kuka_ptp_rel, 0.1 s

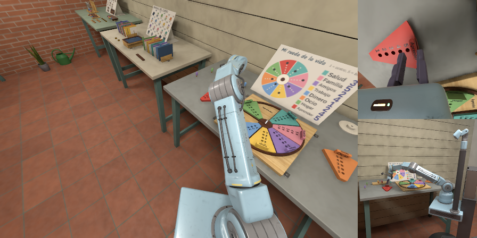R joints -20 61 -47 58 37 76 98, 780 51 916, 28 19 -94, 56 -83 0, 23. Torso joints 464. Base. Camera 17 197 1448, 64 11 -76, 16 -99 0

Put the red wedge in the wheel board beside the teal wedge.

PTP_REL {A1 -0.01, A2 0.20, A3 0.13, A4 0.21, A5 0.29, A6 -0.42, A7 -0.07}
